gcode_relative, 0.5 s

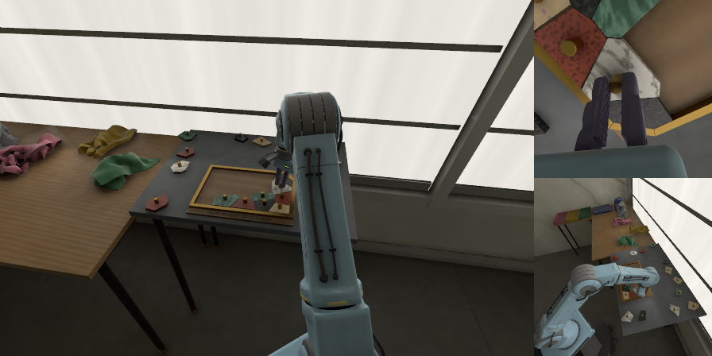R 579 -184 883, -15 27 -95, 86 50 1, 12. Base. Head -27 40. Camera 16 146 1446, 68 -35 -64, -45 -89 0

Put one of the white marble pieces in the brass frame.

G91 G1 X-0.3 Y0.2 Z-1.2 A0.0 B0.0 C-1.0 S7.9
